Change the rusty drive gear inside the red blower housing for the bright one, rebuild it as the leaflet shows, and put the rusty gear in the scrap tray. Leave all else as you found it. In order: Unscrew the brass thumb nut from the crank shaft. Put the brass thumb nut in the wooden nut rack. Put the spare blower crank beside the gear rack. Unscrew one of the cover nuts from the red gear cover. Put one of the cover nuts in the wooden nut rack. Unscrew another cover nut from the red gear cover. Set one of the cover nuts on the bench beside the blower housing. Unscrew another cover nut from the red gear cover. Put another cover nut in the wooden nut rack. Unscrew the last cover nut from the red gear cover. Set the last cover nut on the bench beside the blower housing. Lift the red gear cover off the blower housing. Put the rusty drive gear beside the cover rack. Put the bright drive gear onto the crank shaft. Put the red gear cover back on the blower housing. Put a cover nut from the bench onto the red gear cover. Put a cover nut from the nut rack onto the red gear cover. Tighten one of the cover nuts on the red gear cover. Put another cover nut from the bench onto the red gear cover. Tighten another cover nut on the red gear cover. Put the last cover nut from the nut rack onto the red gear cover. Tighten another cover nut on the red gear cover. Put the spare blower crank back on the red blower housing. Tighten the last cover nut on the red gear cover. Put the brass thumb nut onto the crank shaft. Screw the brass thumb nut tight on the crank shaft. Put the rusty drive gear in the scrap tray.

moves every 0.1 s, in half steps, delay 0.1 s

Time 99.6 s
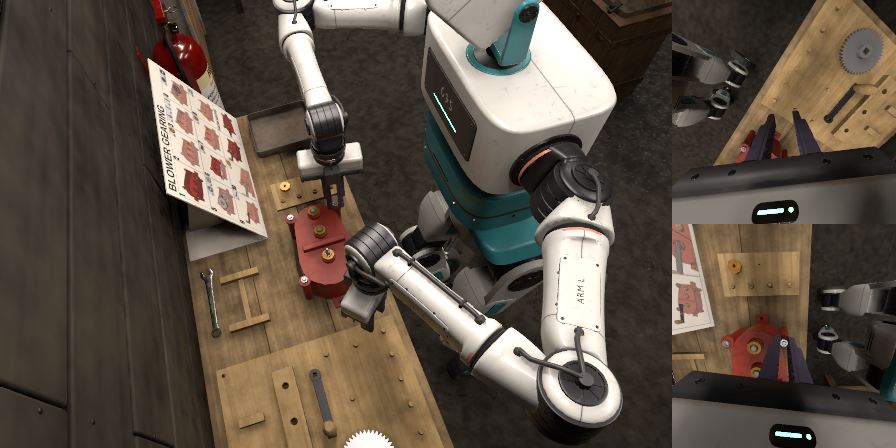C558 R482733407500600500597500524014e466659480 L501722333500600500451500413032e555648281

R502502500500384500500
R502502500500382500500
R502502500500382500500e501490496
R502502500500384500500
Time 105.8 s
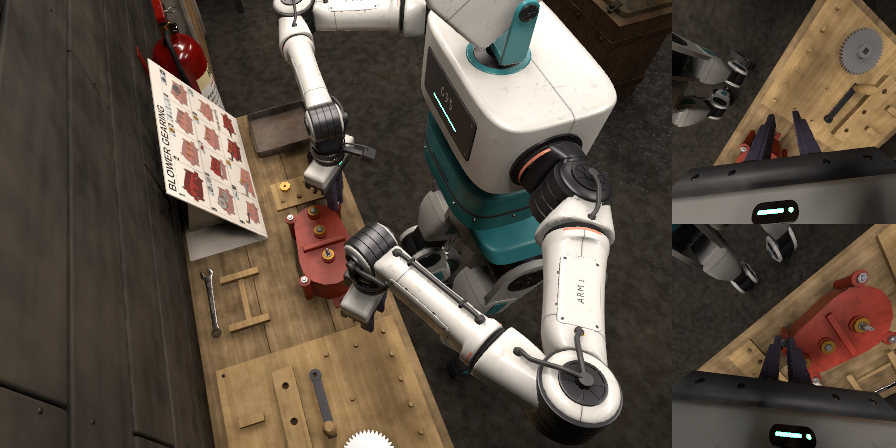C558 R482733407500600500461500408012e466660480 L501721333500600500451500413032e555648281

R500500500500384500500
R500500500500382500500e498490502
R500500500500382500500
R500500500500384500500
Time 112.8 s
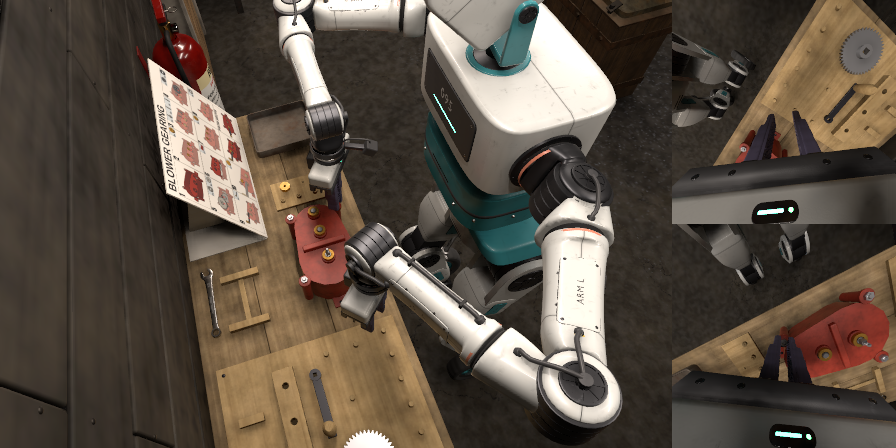C558 R482733407500600500480500402012e466660480 L501722333500600500451500413032e555649281

R500500500500386500500e498492498
R500500500500386500500
R500500500500384500500
R500500500500384500500
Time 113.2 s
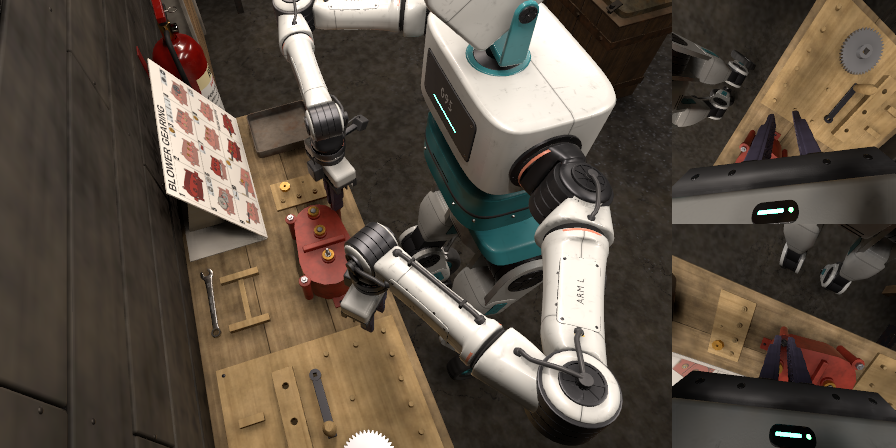C558 R482733407500600500561500421012e466659480 L501722333500600500451500413032e555649281

R500500500500386500500
R500500500500386500500
R500500500500384500500e500492498
R500500500500384500500
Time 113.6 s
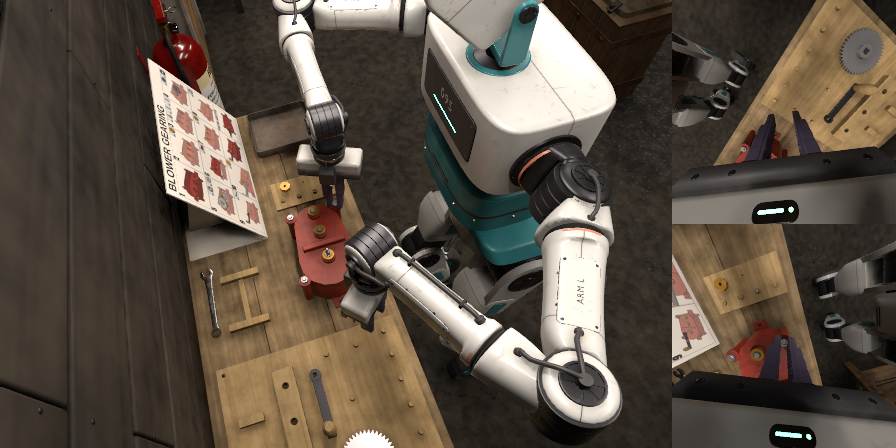C558 R482733407500600500600500496012e466659479 L501722333500600500451500413032e555649281

R500500500500386500500
R500500500500386500500
R500500500500384500500
R500500500500384500500
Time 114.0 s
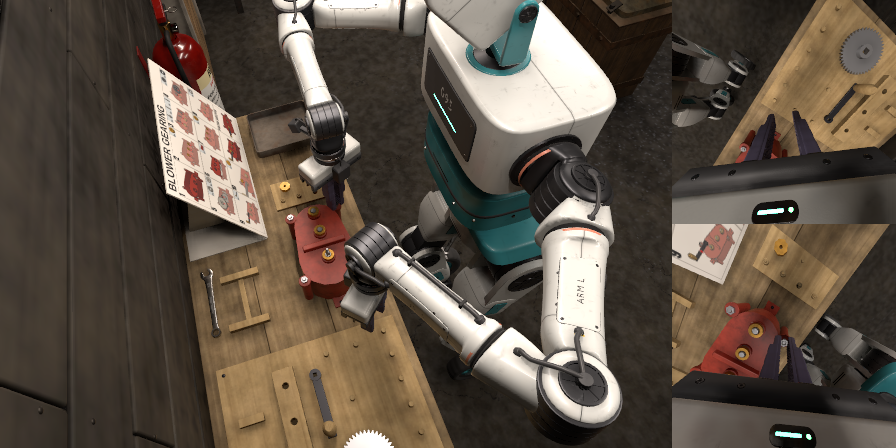C558 R482733407500600500567500574012e466658480 L501722333500600500451500413032e555649281

R500500500500384500500
R500500500500386500500e501492496
R500500500500386500500
R502500500500384500500
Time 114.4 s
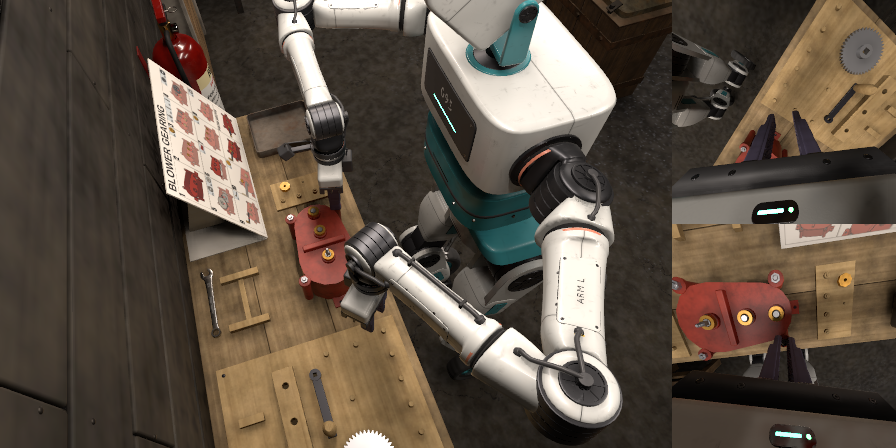C558 R482733407500600500486500599012e466658480 L501722333500600500451500413032e555649281

R500500500500384500500
R500500500500384500500
R500500500500386500500
R500500500500386500500
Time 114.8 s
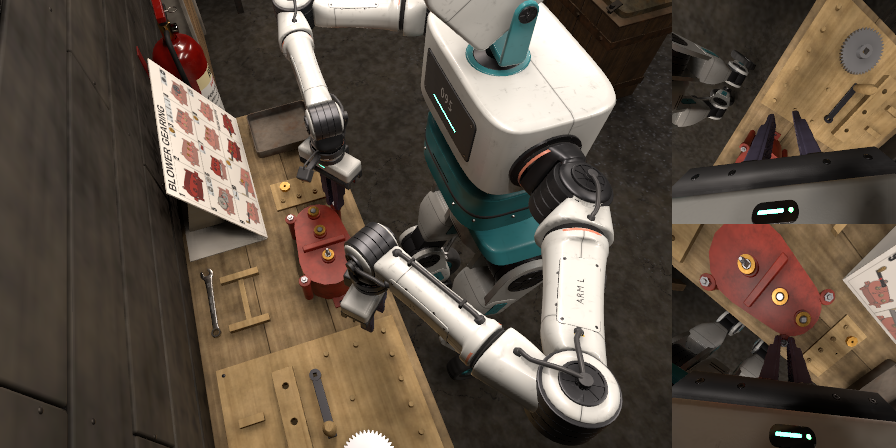C558 R482733407500600500415500553012e466658480 L501721333500600500451500413032e555649281

R500500500500410500500e500492500
R500500500500456500500
hold
hold
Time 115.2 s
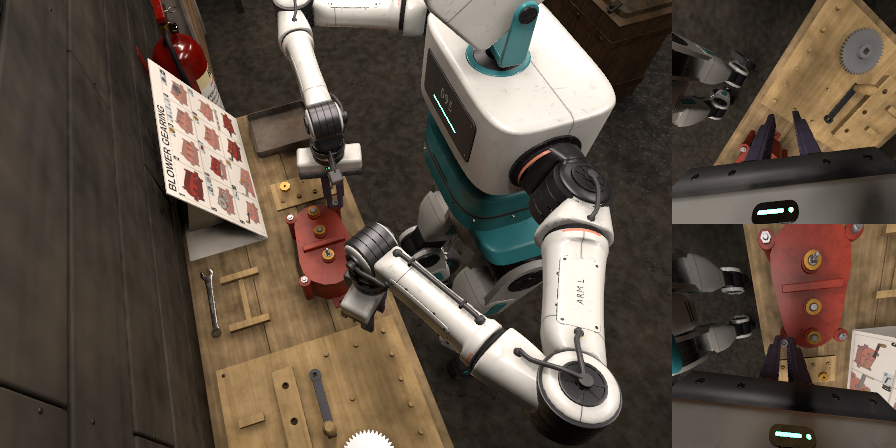C558 R482733407500600500400500493012e466657480 L501722333500600500451500413032e555649281

R500500500500502500515
R500500500500500500509
hold
hold
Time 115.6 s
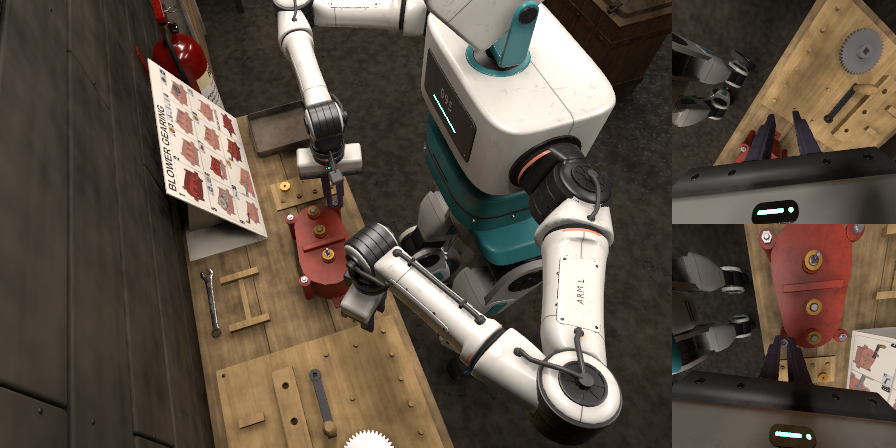C558 R482733407500600500400500493012e466657480 L501721333500600500451500413032e555649281

hold
hold
R500500500500510500500
R500500500500550500500
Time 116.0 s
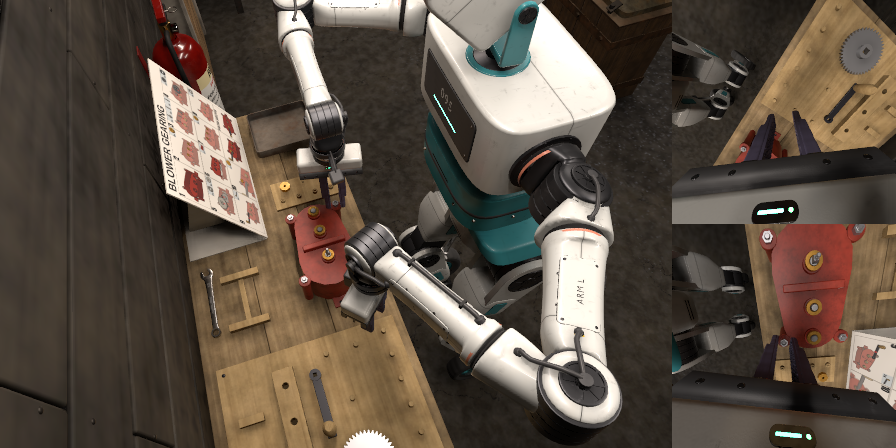C558 R482733407500600500400500493021e466657480 L501721333500600500451500413032e555649281

R500500500500592500500
R500500500502610500500
R500500500502614500500
R500500500500616500500
